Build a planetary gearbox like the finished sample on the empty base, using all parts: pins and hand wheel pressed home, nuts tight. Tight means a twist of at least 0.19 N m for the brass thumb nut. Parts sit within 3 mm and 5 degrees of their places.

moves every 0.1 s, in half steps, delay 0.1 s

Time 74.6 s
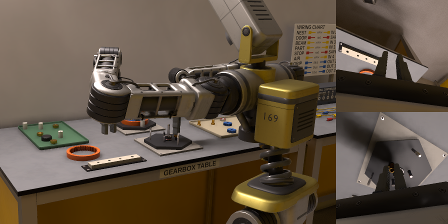C514 R511626671501600499468499405011e577566699 L458596575500600500428500430020e465555504

R500510500
hold
hold
R500500500500500500510
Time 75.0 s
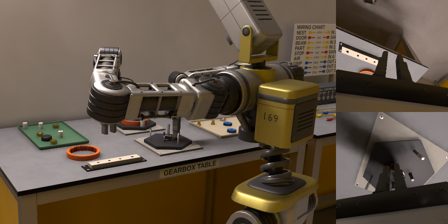C514 R511627671500600499468499405011e577567699 L458596575500600500428500430020e465555504

R500500500500500500508
hold
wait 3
R500490500
R500480500
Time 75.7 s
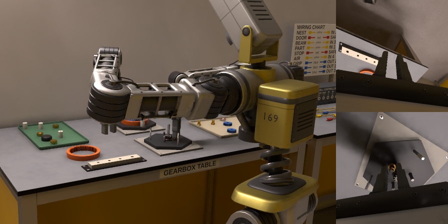C514 R511627671500600499469499405019e577567699 L458596575500600500428500430020e465555504

R500468500
R501460503500502500500
R514450518500512500500
R531448536500526500496
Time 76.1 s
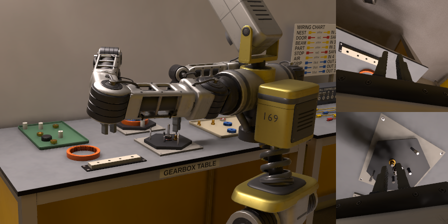C514 R512618672500600499465499406019e579563700 L458596575500600500428500430020e465555504

R548462559502534501500
R556484577500536500500
R558502589500538500500
R556512594500538500500e570498508
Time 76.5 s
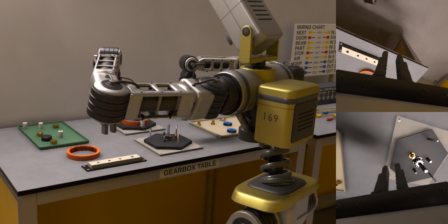C514 R523614688499600499442499419015e594561703 L458596575500600500428500430020e465556504

R549514600501536498500
R542514602501534498500
R535516604502532501500
R530516606502532501500
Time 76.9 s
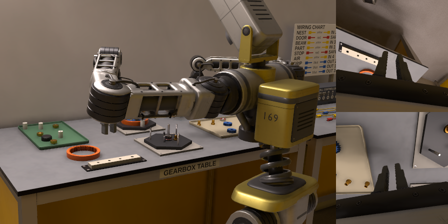C514 R532617710499600499422499437015e605562703 L458596575500600500428500430020e465555504

R528518605501530498500
R523522603501530498500
R517526590502526501500
R514528574502522501500
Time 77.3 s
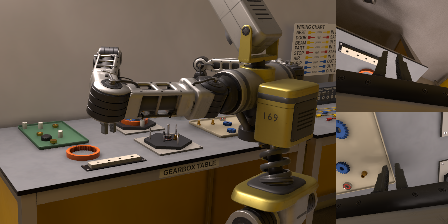C514 R537621730500600499411500454015e604563703 L458596575500600500428500430020e465555504

R509528549502516501500
R503526527502510501500
R500516511
hold
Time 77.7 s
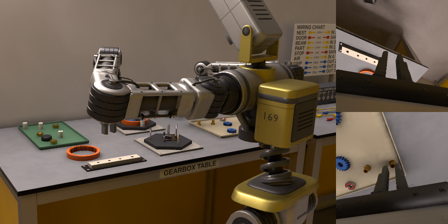C514 R539627739500600500407500463015e601566703 L458596575500600500428500430020e465555504

hold
hold
R498504499501502498500
R497508501
R497514501
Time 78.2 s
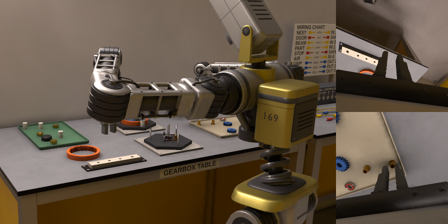C514 R538627739500600500407500464015e601566703 L458596575500600500428500430020e465555504

R500518500
R500518500
R500516500
hold
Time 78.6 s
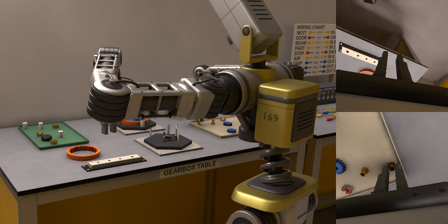C514 R538631739500600500407500464015e600567703 L458596575500600500428500430020e465555504

hold
hold
R500500500500500500485
hold
R500500500
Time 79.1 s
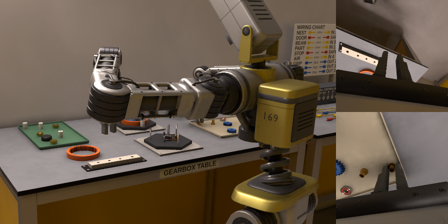C514 R538631739500600500407500464011e600567703 L458596575500600500428500430020e465555504

hold
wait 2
R500484500
R499466497
R491450486
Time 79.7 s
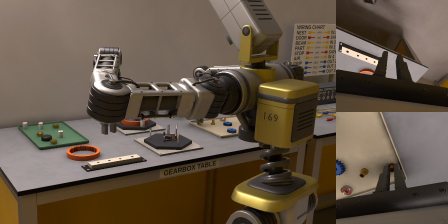C514 R538629739500600500407500464011e600566703 L458596575500600500428500430020e465555504

R481442471
R468444449
R456452430e487476501
R447464420e477480500
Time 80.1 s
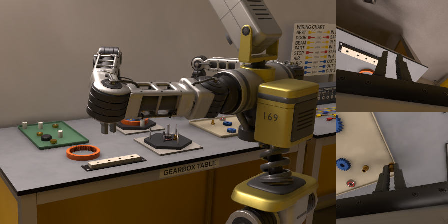C514 R533618731500600501407500464011e599561703 L458596575500600500428500430020e465555504

R446472417e468488499
R445478415e465492497
R445482415e461494496
R445482415e455492494
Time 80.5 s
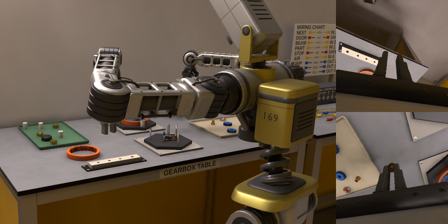C514 R522612713501600501407501464011e592559703 L458596575500600500428500430020e465555504

R444482416e448490491
R445486415e447490488
R445492415
R446504417
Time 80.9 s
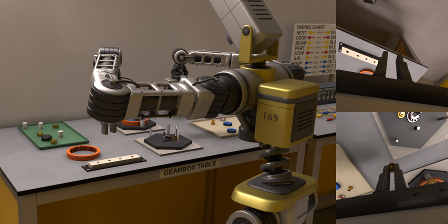C514 R510608694501600500407501464011e580557700 L458596575500600500428500430020e465555504

R448518422
R461536440
R475546460
R486542480
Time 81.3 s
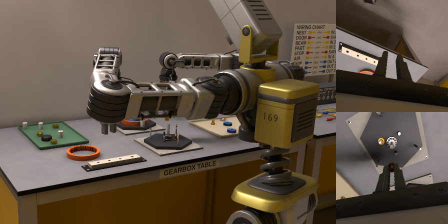C514 R500614679501600500407501464011e570560696 L458596575500600500428500430020e465555504

R495532492
R499520497
R500510500
hold
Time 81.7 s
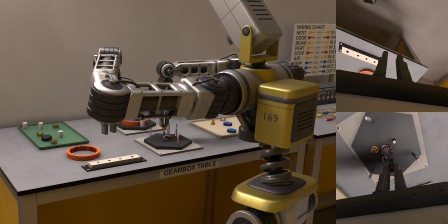C514 R499620677501600500407501464011e569563696 L458596575500600500428500430020e465555504

hold
hold
R503504499
R503508499
R503510499
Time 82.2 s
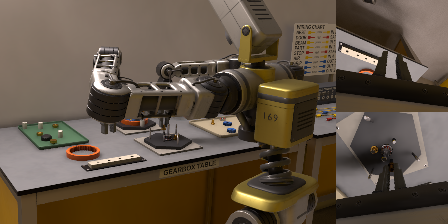C514 R499620677501600500407501464011e569563696 L458596575500600500428500430020e465555504

R500508500500502500500
R500506500500514500500
R500506500500524500500
R500504500500506500500
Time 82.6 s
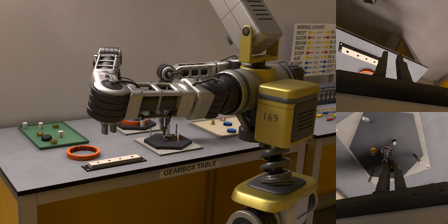C514 R500622677501600500405501468011e569564696 L458596575500600500428500430020e465555504

R500502500500480500500
R500500500500480500500
hold
hold
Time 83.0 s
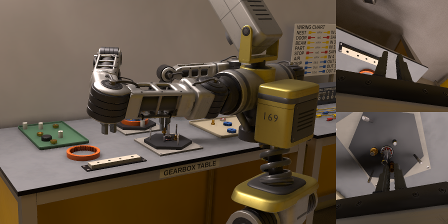C514 R500622677501600500407501463011e569564696 L458596575500600500428500430020e465555504

R500512500
R500524500
R500526500
R500518500
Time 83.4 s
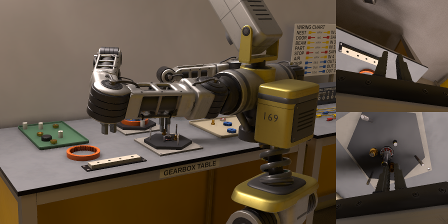C514 R500626677501600500407501464011e569566695 L458596575500600500428500430020e465555504

R500510500
hold
hold
R500500500500500500511
